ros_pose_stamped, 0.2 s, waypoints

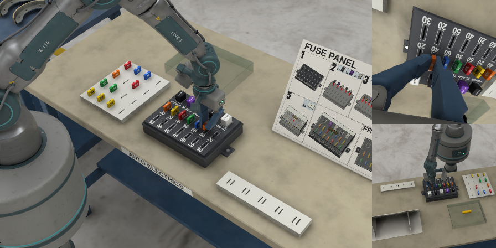R 434 -369 81, 0 5 -100, 18 98 5, 8. Base. Camera -552 -984 1221, 59 41 -70, 50 -86 -8
pose: {position: {x: 0.4341, y: -0.3688, z: 0.0809}, orientation: {x: -0.091, y: -0.996, z: -0.023, w: 0.001}}
gripper: {position: 0.0078}
base: {forward: 0.0000, left: 0.0000, turn_left: 0.000}

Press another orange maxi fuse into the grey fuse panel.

pose: {position: {x: 0.4342, y: -0.3685, z: 0.0730}, orientation: {x: -0.091, y: -0.996, z: -0.023, w: 0.001}}
gripper: {position: 0.0000}
